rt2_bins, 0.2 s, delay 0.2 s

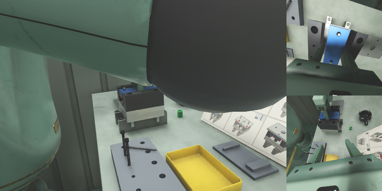R 511 -116 248, -23 67 -70, 95 32 0, 70. L 416 116 150, 0 0 -100, -1 100 0, 58. Base. Camera 265 -479 287, 26 92 -27, 95 -29 -7

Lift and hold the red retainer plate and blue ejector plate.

0 128 128 128 128 128 128 94 128 128 125 128 128 128 121 128 128 128
